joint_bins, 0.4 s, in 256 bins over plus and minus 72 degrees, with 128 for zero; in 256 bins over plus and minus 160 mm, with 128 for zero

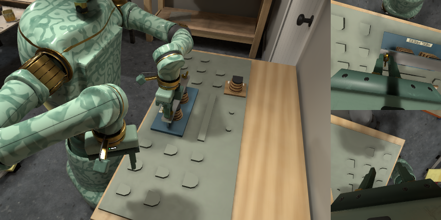R joints 141 81 -111 120 -122 128 -126, 398 -391 162, 0 0 -100, -87 -49 0, 60. L joints 95 -10 -73 80 130 -135 -43, 440 -115 103, 0 0 -100, 1 100 0, 15. Torso joints 237. Base. Camera 613 -672 686, -22 68 -70, 95 31 0

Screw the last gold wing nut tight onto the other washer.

128 128 128 128 128 128 128 138 119 124 139 128 131 107 62 17 128 128 128 128
